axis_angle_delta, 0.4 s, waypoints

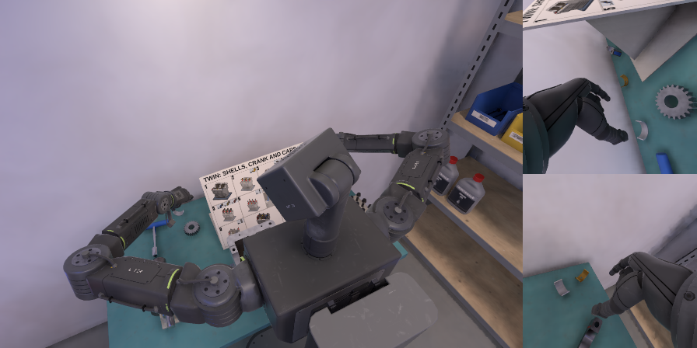R 552 -401 137, 22 15 -96, 57 -82 0, 42, tips 13 2 105, 13 76 106, 5 37 62, -8 34 56, -18 33 50. L 589 241 122, 46 14 -88, -32 95 -2, 42, tips 13 -2 105, 13 -76 105, 5 -36 62, -8 -34 56, -18 -33 50. Base. Camera -173 199 976, 65 -25 -72, -40 -91 -4

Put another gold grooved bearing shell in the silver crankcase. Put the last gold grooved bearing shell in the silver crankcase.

right position: 5.6 -1.4 -5.2; rotation: 0.43 -0.69 -0.59 8.2; gripper: 4.2; thumb: 0.0 0.0 0.0; index: 0.0 0.0 0.0; middle: 0.0 0.0 0.0; ring: 0.0 0.0 0.1; little: 0.0 0.0 0.1
left position: 3.8 -8.0 -4.1; rotation: 0.03 -0.17 -0.98 29.5; gripper: 4.2; thumb: 0.0 0.1 -0.1; middle: 0.0 0.0 0.0; ring: 0.0 0.0 0.0; little: 0.0 0.0 0.0
base: 0.0 0.0 0.0
